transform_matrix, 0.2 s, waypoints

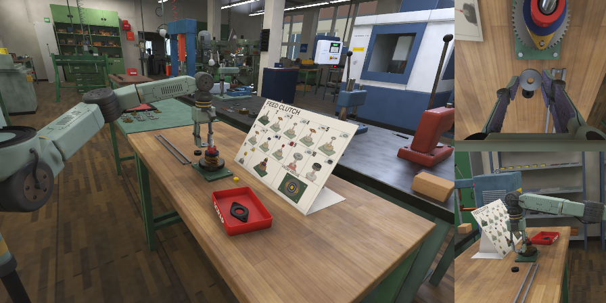R 782 278 951, 0 0 -100, -100 -6 0, 42. Base. Camera 406 -575 1304, 46 80 -39, 87 -49 4
matrix: 0.062 -0.998 0.003 0.782 -0.998 -0.062 0.001 0.278 -0.001 -0.003 -1.000 0.951; gripper: 0.042
base: 0.000 0.000 0.000

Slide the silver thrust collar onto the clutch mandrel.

matrix: 0.063 -0.998 0.001 0.779 -0.998 -0.063 0.002 0.250 -0.002 -0.001 -1.000 0.996; gripper: 0.037
